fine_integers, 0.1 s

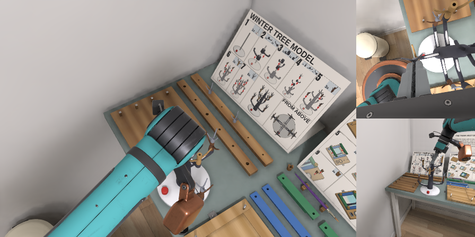R 376 -178 265, 33 17 -93, 46 -89 0, 3. Base. Camera 16 -215 925, 58 -1 -81, -2 -100 0
37552,-17779,26526,-29141,-7033,-5659,284,0,0,0

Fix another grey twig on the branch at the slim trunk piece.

37641,-17561,25846,-29171,-6936,-5662,0,-4,0,0
